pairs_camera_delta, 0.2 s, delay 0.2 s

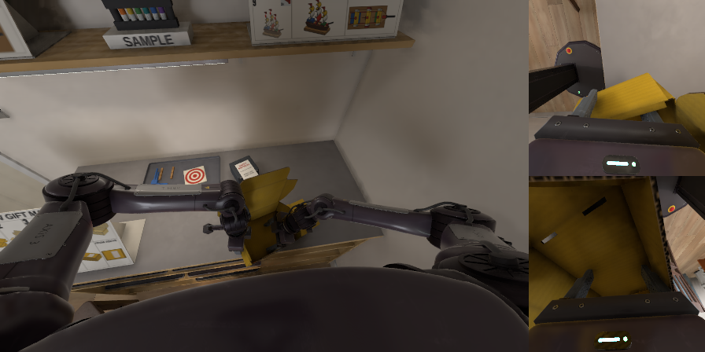R 16 244 713, -57 53 63, 10 81 -58, 87. L -93 245 662, -4 60 80, 1 -80 60, 70. Base. Head -9 54. Camera 1587, 0 -58 -82

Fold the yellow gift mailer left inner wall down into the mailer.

R: position x=+0 y=+11 z=-2 rotation rx=+0.6 ry=+0.1 rz=+0.5 grip=+3 | L: position x=+2 y=-11 z=+3 rotation rx=+1.5 ry=-1.6 rz=-6.1 grip=+14 | base forward=+0 left=+0 turn_left=+0.0
